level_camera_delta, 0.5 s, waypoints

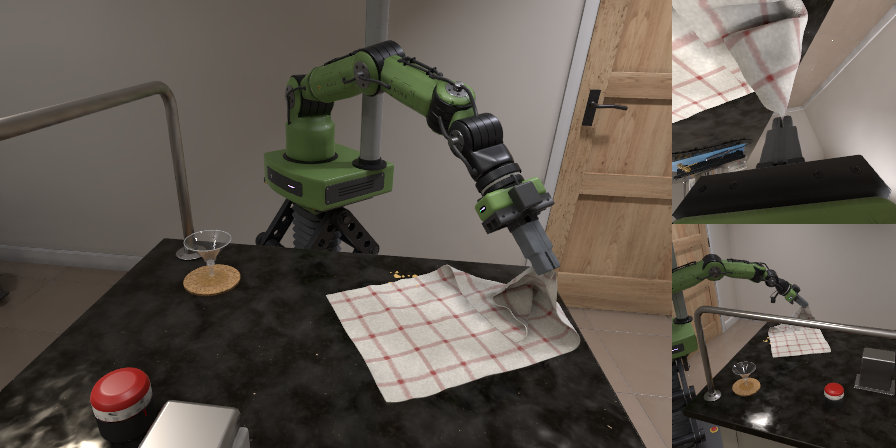R 309 322 561, 38 68 -63, 92 -20 34, 2. Camera 1340, 1 42 91, 100 -1 0

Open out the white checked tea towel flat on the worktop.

R494558499502500502498
